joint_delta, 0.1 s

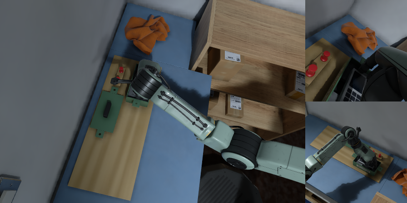R joints -20 45 62 -36 -93 67, 786 131 918, 1 -1 -100, 59 -81 1, 73, tips 19 -5 148, 20 120 150, 8 54 75, -14 51 67. Torso joints 626. Camera 518 455 1684, 21 -36 -91, -65 -74 14

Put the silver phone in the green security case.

R500499499499501500499t500500501i500501500m500499501r500499501
